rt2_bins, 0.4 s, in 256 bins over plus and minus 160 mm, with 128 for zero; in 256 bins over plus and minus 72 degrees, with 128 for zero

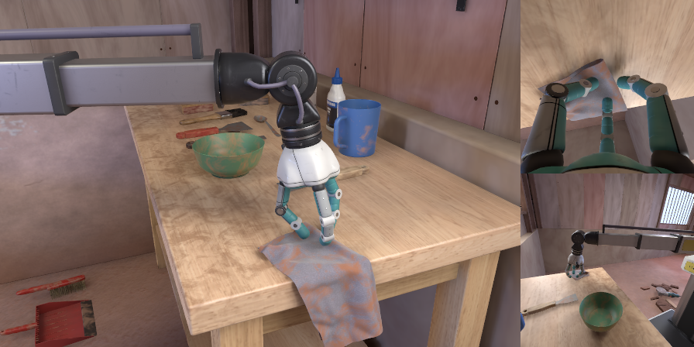R 858 -338 19, 14 -11 -98, 80 -57 18, 33, tips 0 -23 146, 22 13 147, -21 13 147. Camera 575 -875 378, 30 87 -39, 94 -34 -3

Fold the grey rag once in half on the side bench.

0 119 174 128 128 128 128 188 128 126 128 128 128 128 128 128 128
